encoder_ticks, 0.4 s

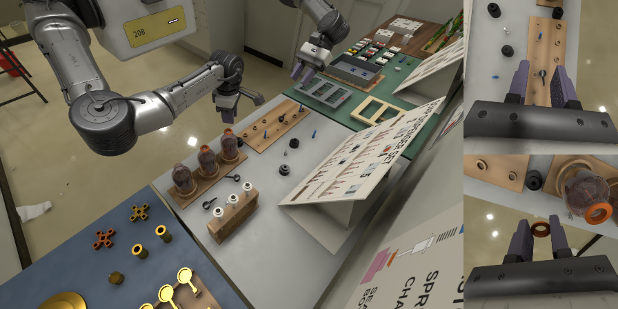R joints 73 15 -93 112 72 -89 67, 383 25 141, 1 1 -100, 50 -87 0, 26. L joints 58 65 -67 105 117 -65 113, 470 270 206, -5 -70 -71, -100 7 0, 32. Torso joints 380. Base. Camera 789 -329 608, -47 41 -78, 69 73 -3
2881,2221,986,3321,2862,1040,2814,26,2707,2793,1289,3240,3376,1307,3332,32,380,0,0,2048

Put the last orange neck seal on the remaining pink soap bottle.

2933,2377,1027,3480,2933,1006,2807,0,2707,2793,1289,3240,3375,1307,3332,32,380,0,0,2048
